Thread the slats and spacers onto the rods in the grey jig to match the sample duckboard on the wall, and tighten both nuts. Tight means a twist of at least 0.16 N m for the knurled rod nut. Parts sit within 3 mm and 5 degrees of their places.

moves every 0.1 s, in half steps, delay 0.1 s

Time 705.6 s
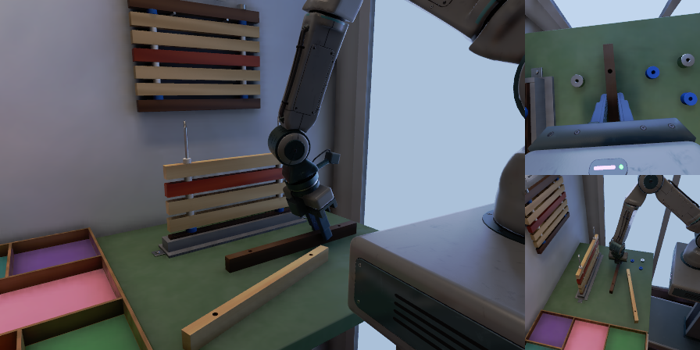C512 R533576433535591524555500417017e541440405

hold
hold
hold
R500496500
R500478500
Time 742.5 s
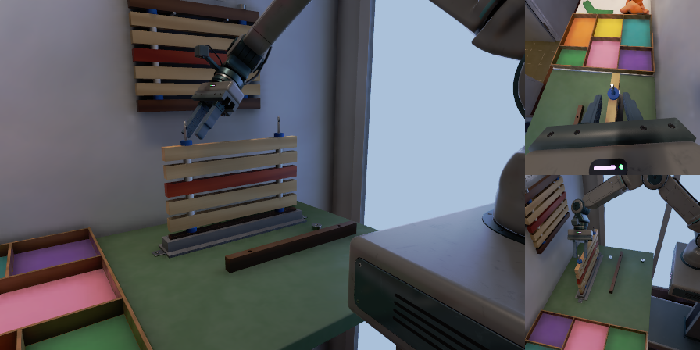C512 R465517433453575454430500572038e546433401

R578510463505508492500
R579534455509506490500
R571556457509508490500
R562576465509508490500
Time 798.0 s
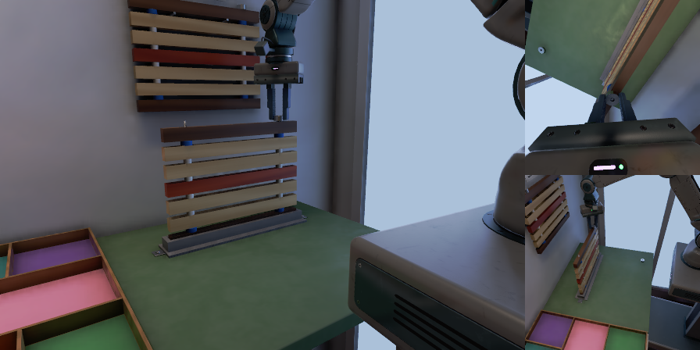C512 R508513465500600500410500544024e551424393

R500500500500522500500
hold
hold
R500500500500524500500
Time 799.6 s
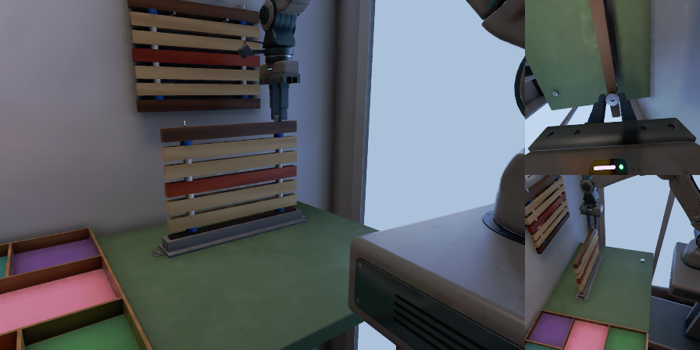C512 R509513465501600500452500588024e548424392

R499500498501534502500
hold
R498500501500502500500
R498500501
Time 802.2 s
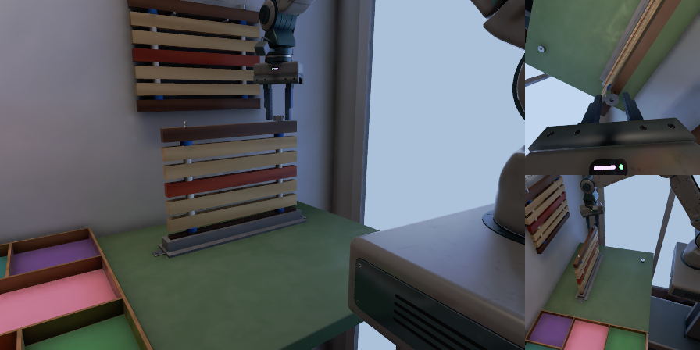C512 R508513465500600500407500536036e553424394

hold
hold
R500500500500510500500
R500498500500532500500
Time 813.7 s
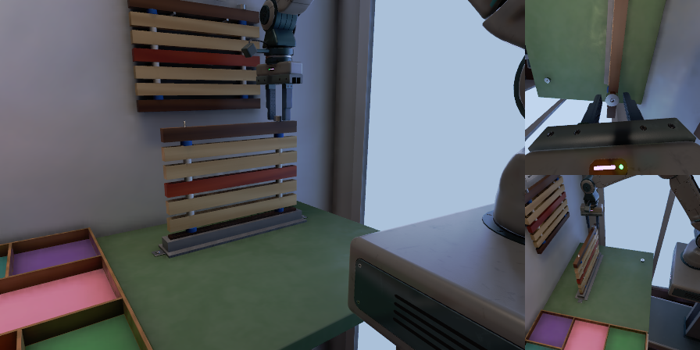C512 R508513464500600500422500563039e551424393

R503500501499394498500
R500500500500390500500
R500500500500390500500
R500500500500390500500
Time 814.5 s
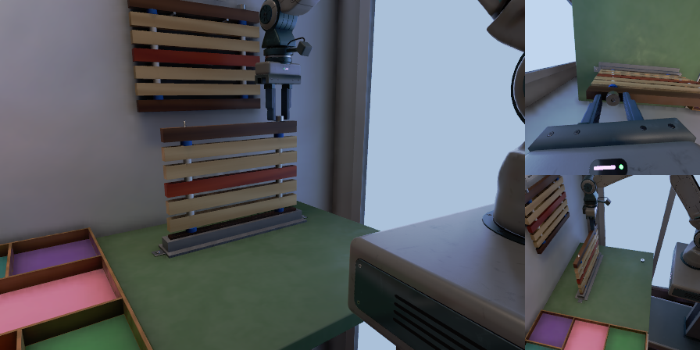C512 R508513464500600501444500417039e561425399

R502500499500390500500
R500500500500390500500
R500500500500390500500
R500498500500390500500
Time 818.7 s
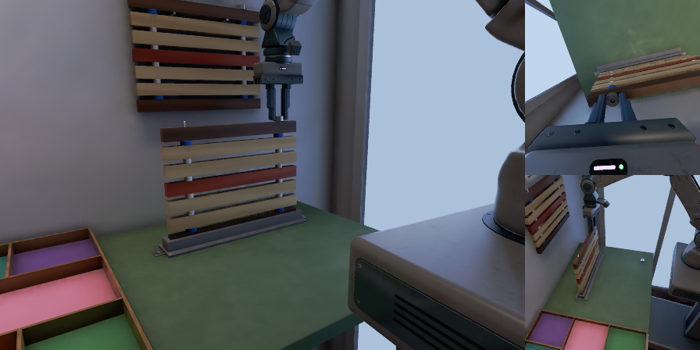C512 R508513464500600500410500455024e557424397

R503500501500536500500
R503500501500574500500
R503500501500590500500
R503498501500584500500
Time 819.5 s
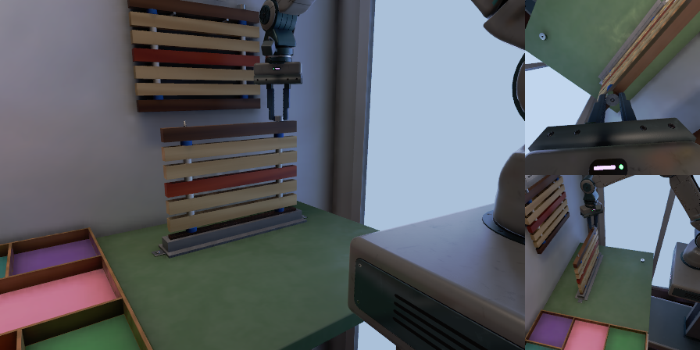C512 R508513464500600500402500520024e553424395

hold
R500498500500502500515
hold
hold
hold
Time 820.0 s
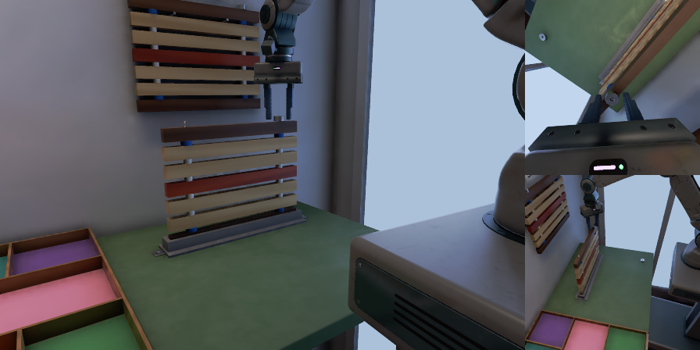C512 R508513465500600500402500521039e553424394

R502494499
R503476497e510494498
R508462488498496501500
R524466467494486500500
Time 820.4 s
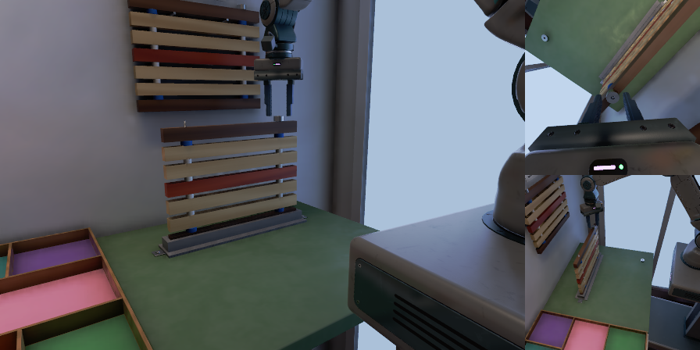C512 R509508464500600500402500520039e555422393

R537484447490478502500
R551516437487472501500
R557544437485466499500
R558560439483464500500
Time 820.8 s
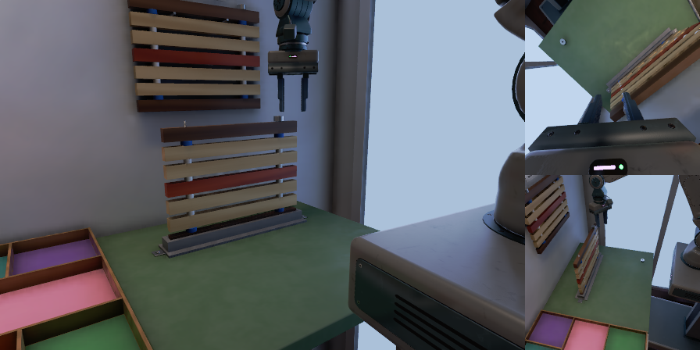C512 R521513449501599489400500496039e562417388

R557566442482466498500
R559570443484466498500
R560572445484466498500
R561570446485466495500
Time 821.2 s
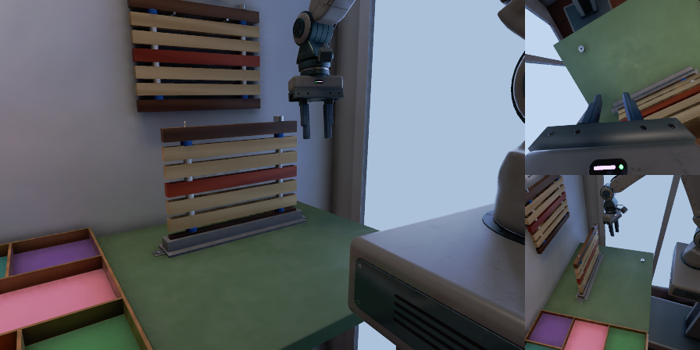C512 R532526438505598479404500473039e566416389

R561570446484466493500
R560572445484466493500
R563572446486466492500
R564572450488466492500
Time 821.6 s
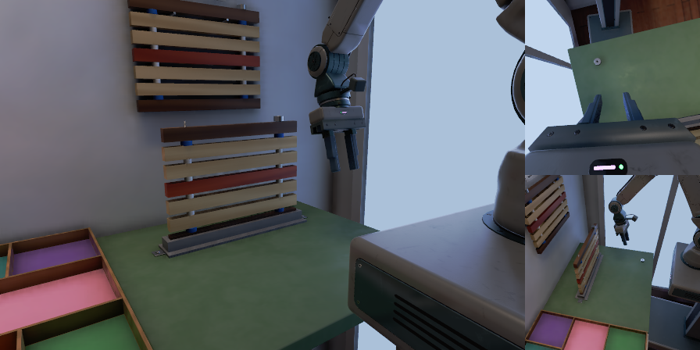C512 R547544424518594471415500447039e567419394

R563572452487466490500
R563572452487466490500
R559568454489466489500
R554562458490470491500
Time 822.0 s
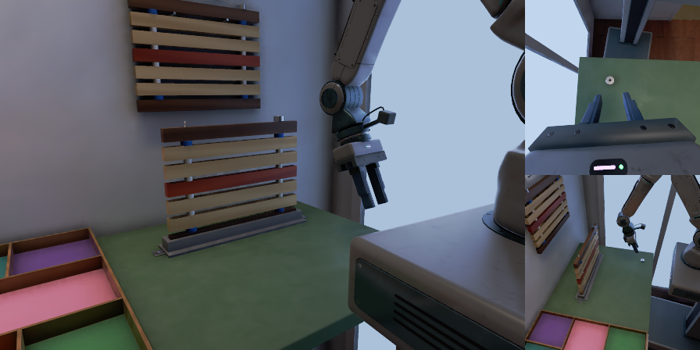C512 R559557415531590469430500429039e564426401

R545552466492474490500
R531536475495482493500
R518522485499490496500
R510510492499496498500
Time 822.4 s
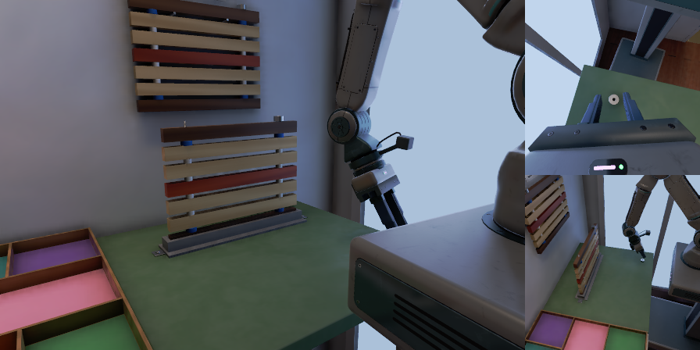C512 R567566409540587470440500420039e560431405

hold
hold
hold
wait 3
R500512500
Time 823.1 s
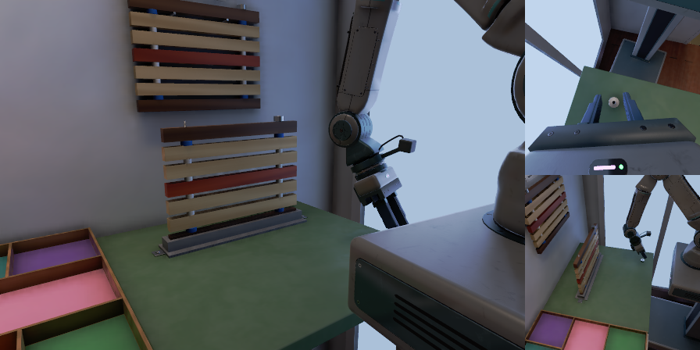C512 R567566409540587470441500419039e559431405

R500526500e495522519
R500534500e494528524
R500534500
R500528500
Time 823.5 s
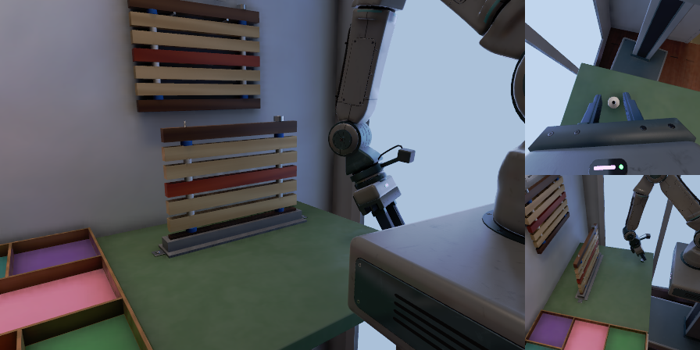C512 R567574409540587470441500419039e558436410

R500522500
R500518500
R498514501
R498508501
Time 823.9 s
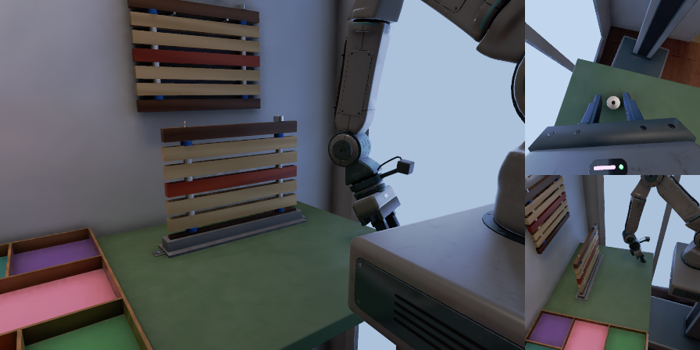C512 R567577409540587470441500419039e556440412

R501504502
hold
R500502500
hold
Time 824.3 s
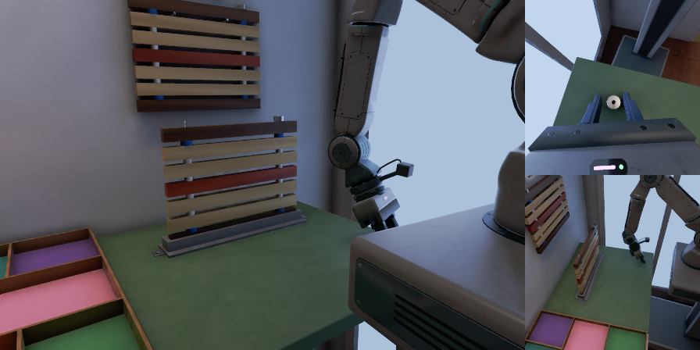C512 R567578409540587470441500419039e556440412

hold
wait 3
R500500500500500500481
hold
hold
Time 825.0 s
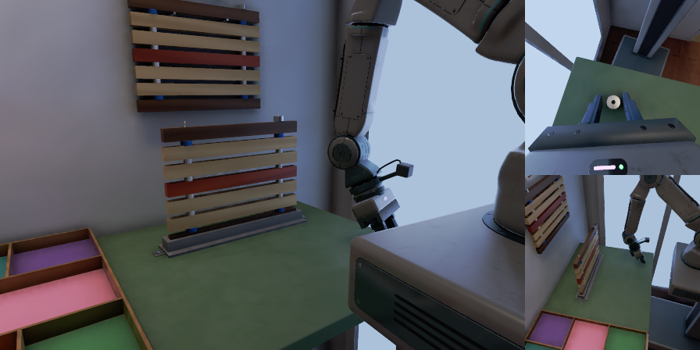C512 R567578409540587470441500419024e556441412

hold
R500486500
R500466500500498500500
R484446504500490500500
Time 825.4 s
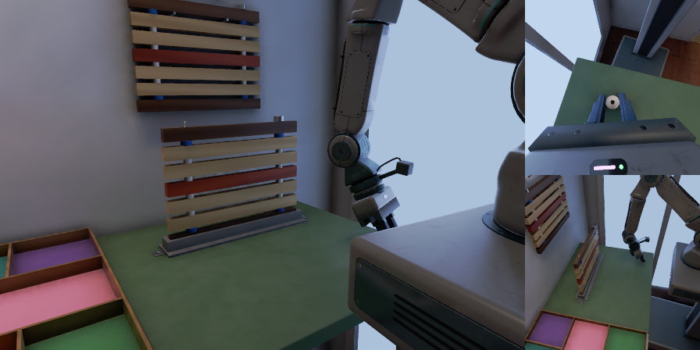C512 R567575410540587471441500419024e557438410

R461430509500478500500
R437428514499464498500
R423434517499452498500
R415440520500448500500
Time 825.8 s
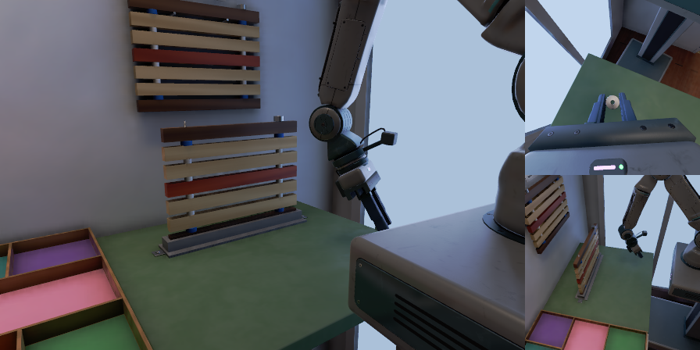C512 R555560412547587482463500407024e554428400

R409442520500448500500
R407442519500448500500
R405444520500446500500
R406444523500446500500
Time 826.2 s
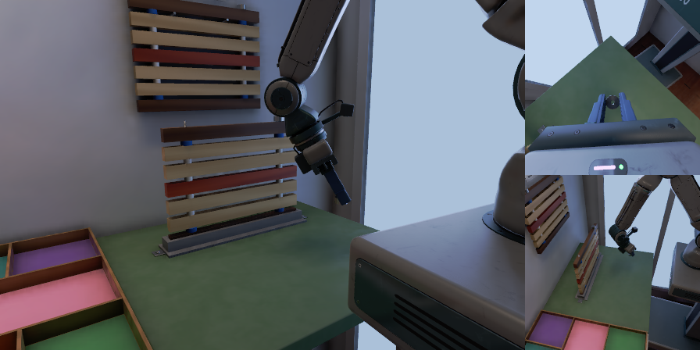C512 R532545418550587504508500400024e548423391

R407446525500448500500
R407444525500448500500
R407442521500446500500
R407442519500446500500
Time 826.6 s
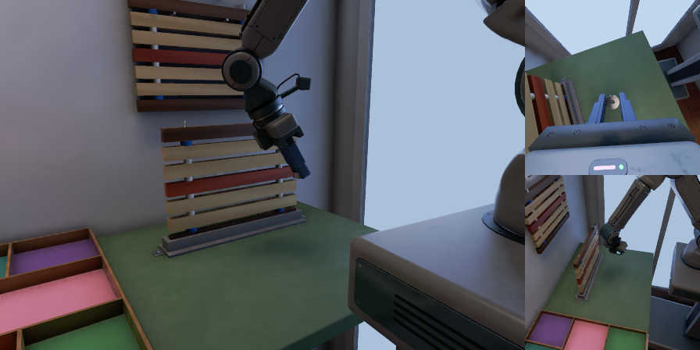C512 R512533423544587523547499412024e545422386

R404442518503448501500
R403444520503448501500
R400444519500446500500
R401446521500446500500
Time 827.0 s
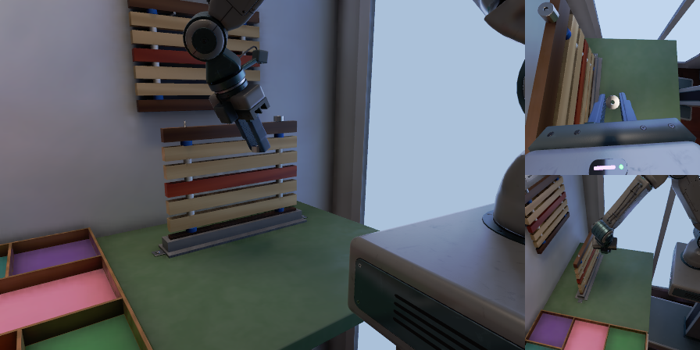C512 R493522427534587537574500433024e542421383

R402446519500448500500
R404444518501448502500
R406444517501448502500e492510507
R414454516501452502500
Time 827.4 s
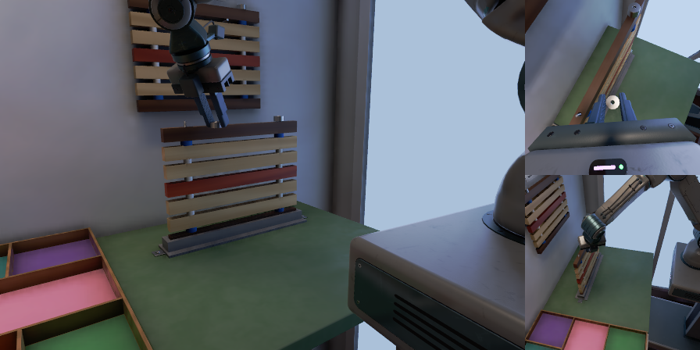C512 R469509431515587548596500471024e539423383

R429468515500460500500
R448488509500472500500
R474510504501484502500
R490518502
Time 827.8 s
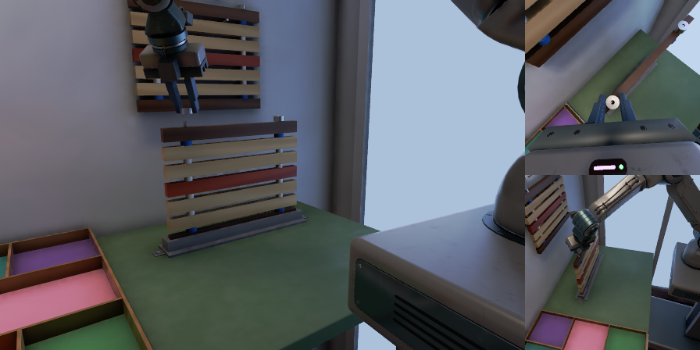C512 R459508433505587550599500489024e537426385

hold
hold
hold
R502502499
R503502501
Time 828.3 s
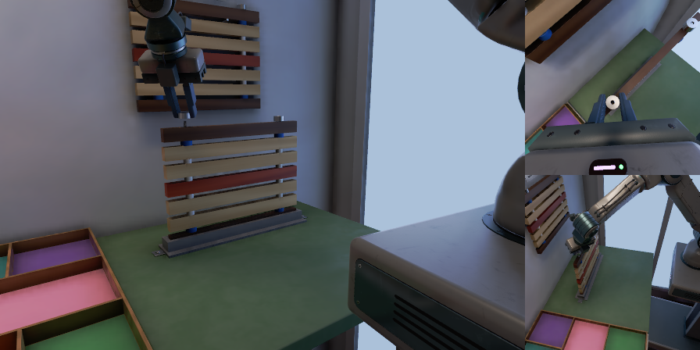C512 R459508433505587550599500489024e536426385

R503504501
R501506502
R500510500
R499512498
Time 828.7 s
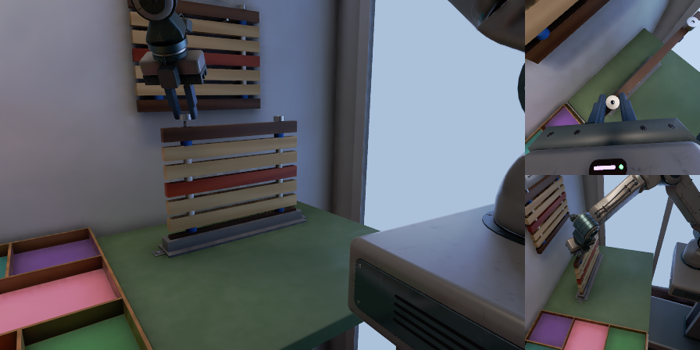C512 R459509434505587550599500489024e536427385

R502508499
hold
hold
hold
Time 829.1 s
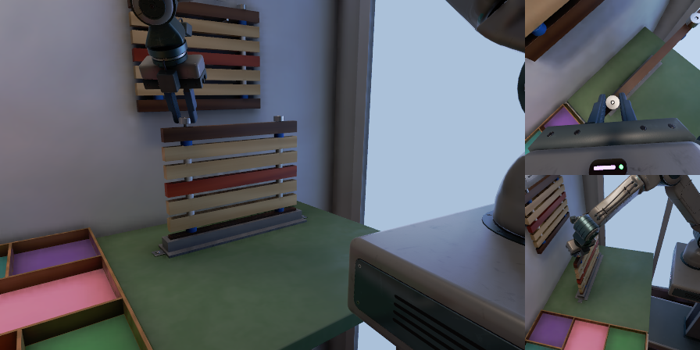C512 R459511433505587550599500489024e536427385

hold
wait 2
R503500501500500500515
R503500501500500500514
hold
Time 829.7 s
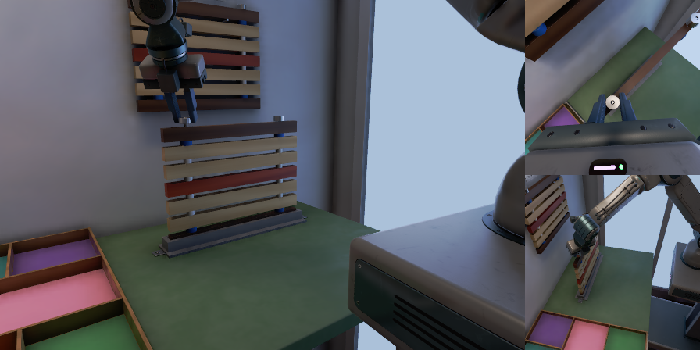C512 R460511433505587549599500489038e536427385

hold
R499502498494500500500
R499502496479500502500
R501502497469500503500
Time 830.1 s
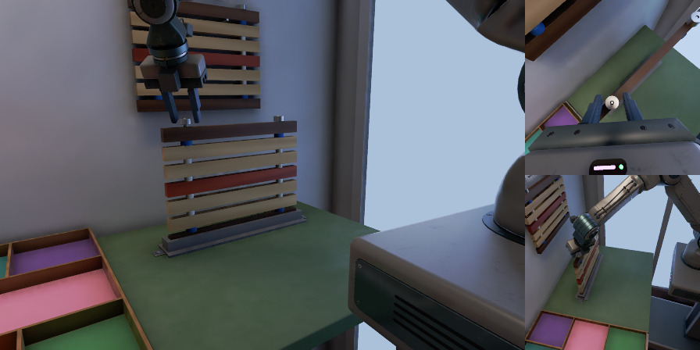C512 R459511433505590543599500489038e537428387

R499502498465500505500
R499502496465500503500
R500506494465500503500
R500506496465500505500
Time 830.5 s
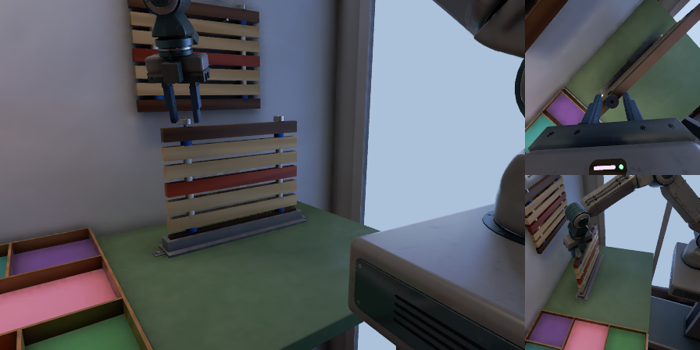C512 R459512432502598519599500489038e539432395

R500506496465500505500
R499506496473480502500
R499504498487446499500
R502500499496422500500
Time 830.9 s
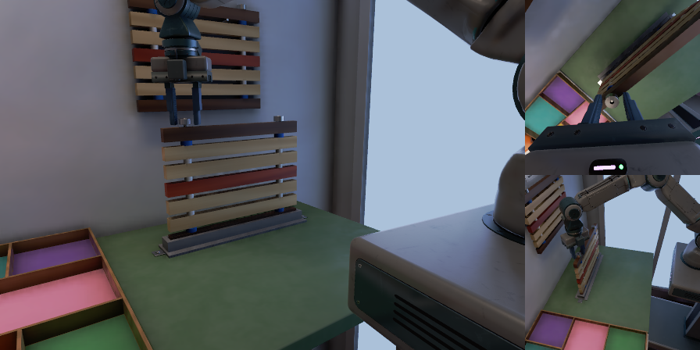C512 R459513431500600500600500508038e541438402

R502498499500414500500
R501500502500414500500
R500502500500414500500e509518522
R500500500500414500500
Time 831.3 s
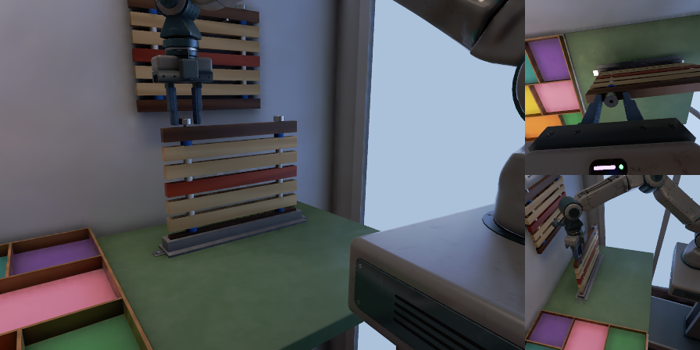C512 R459513431500600500569500572038e543441406

R500498500500414500500
R498498501500434500500
R500500500500468500500
hold
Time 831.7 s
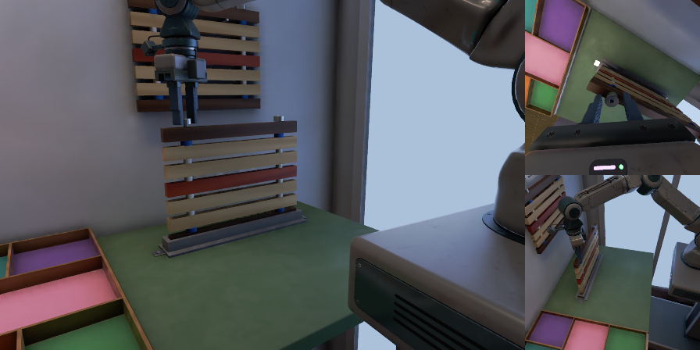C512 R459513431500600500536500593038e543443409

hold
hold
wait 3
R500500500500500500462
hold
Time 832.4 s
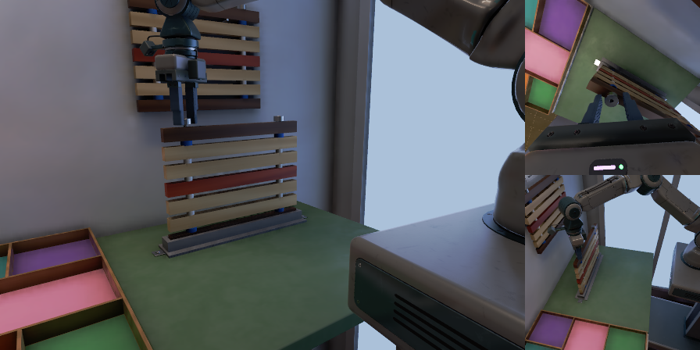C512 R459513431500600500537500593034e544443409

hold
hold
R503500501500524500500
R502500499500568500500
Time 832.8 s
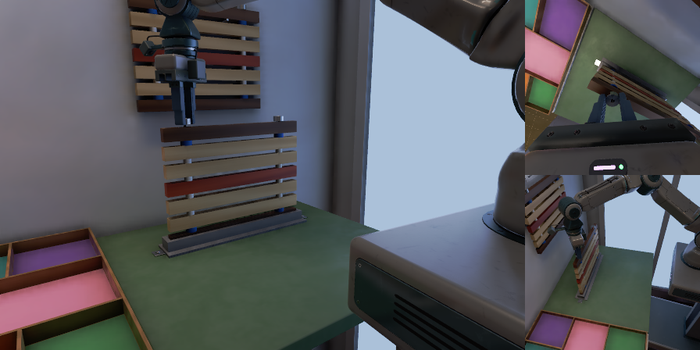C512 R459513431500600500543500590024e543443408

R503500501500598500500
R503500501500608500500
R503500501500608500500
R501500504500608500500e492488484
